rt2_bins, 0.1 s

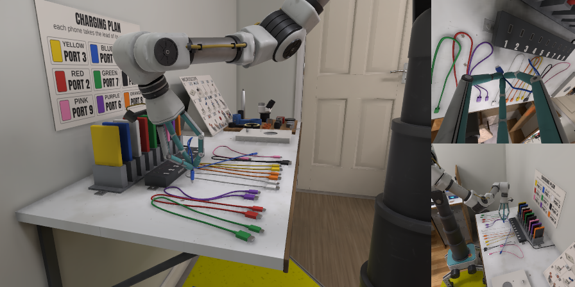R 479 -60 62, -19 -40 -90, -22 -87 44, 3, tips 0 -8 199, 7 4 200, -7 2 200. Base. Camera 214 562 286, 30 -92 -25, -95 -30 -2

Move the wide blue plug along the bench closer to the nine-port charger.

0 128 128 126 129 127 128 253 128 128 128 128 128 128 128 128 128 128 128 128
